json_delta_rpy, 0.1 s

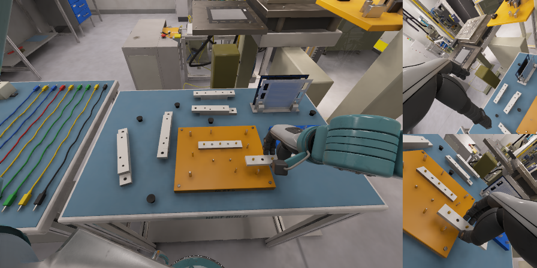R 438 -79 77, 0 0 -100, 94 34 0, 22, tips 15 27 124, 24 64 126, 6 64 125. L 561 135 524, 0 0 -100, -100 0 0, 96, tips 15 12 123, 21 -106 124, 4 -106 125. Base. Head 18 50. Camera 163 24 445, 61 20 -77, 31 -95 0

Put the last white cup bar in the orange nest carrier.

{"right": {"position": {"x": -2.7, "y": 29.8, "z": -3.4}, "grip": 0.08}}
